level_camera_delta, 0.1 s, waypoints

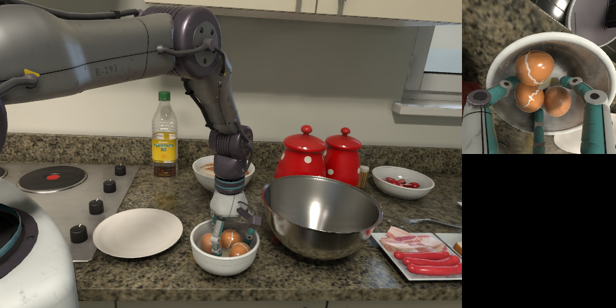R 16 414 591, 2 100 4, -100 3 -5, 67, tips 0 -41 123, 35 20 123, -35 20 123. Camera 458, 2 35 94, 100 -6 0

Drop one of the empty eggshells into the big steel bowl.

R499507499500501499499t500500500i500500500m500499500
